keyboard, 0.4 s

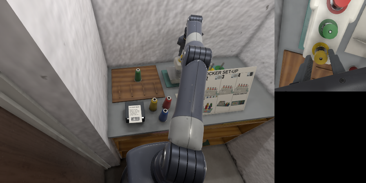R 307 592 725, 0 100 0, 66 0 -75, 37. Base. Head -7 54. Camera 818, 0 81 59, 100 0 0

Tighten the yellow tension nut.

> q3 x23
